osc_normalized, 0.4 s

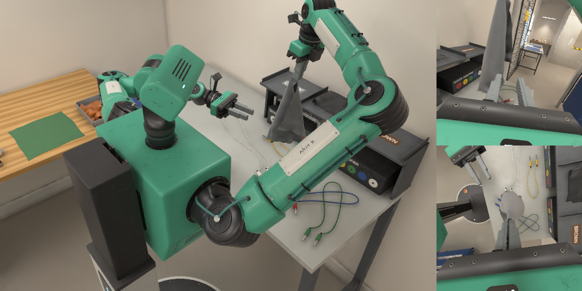R 540 -20 1316, -2 16 -99, 100 -2 -2, 2. L 462 111 1136, 29 -95 -6, -96 -29 1, 30. Base. Camera -308 -653 1891, 49 59 -64, 77 -64 0

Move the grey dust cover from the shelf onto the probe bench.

[0.000, 0.000, 0.000, 0.000, 0.000, 0.000, 1.00, -0.005, -0.128, 0.011, 0.003, 0.010, 0.071, 0.46, 0.000, 0.000, 0.000]
